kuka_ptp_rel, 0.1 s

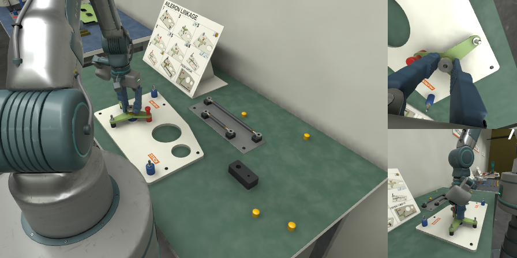R joints -53 51 102 1 27 18, 355 438 51, -1 -1 -100, -57 82 0, 28. Torso joints 355. Base. Camera -3 -411 684, 47 61 -64, 79 -62 -1

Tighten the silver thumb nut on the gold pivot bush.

PTP_REL {A1 0.01, A2 0.19, A3 -0.51, A4 -0.64, A5 0.47, A6 11.91}
GRIP(0.2)
